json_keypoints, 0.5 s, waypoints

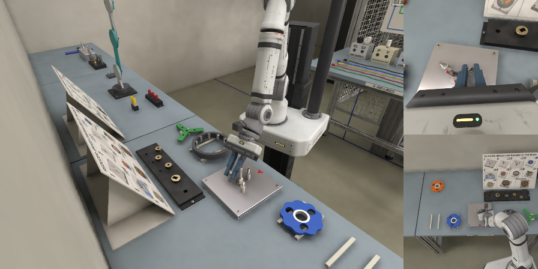R 534 102 49, 71 0 -70, 0 -100 0, 14. Camera 1033 436 619, -61 -55 -56, -65 76 -4
{"arm": {"points": [448.7, 102.3, 133.9, 534.0, 119.3, 49.5, 534.0, 85.7, 49.4]}}

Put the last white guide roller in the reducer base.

{"arm": {"points": [448.9, 102.4, 133.7, 534.1, 126.8, 49.3, 534.1, 78.2, 49.2]}}
